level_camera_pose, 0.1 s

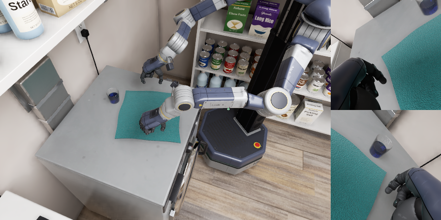R -66 767 772, 1 100 0, -100 1 3, 41, tips 15 8 125, 15 85 126, 6 43 74, -10 40 66, -22 39 60. L -54 769 506, 1 100 1, 100 -1 -3, 41, tips 15 -8 125, 15 -85 125, 6 -44 74, -10 -40 66, -22 -39 60. Camera 845, 0 79 62, 100 0 0
R483692443501600500400501503041t500500500i500500500m500500500r500500500l500500500 L486692376501600501600499497041t500500500i500500500m500500500r500500500l500500500

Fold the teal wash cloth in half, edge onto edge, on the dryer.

R484697439500600500400500507041r500500501l501500501 L479697376500600500600500493041
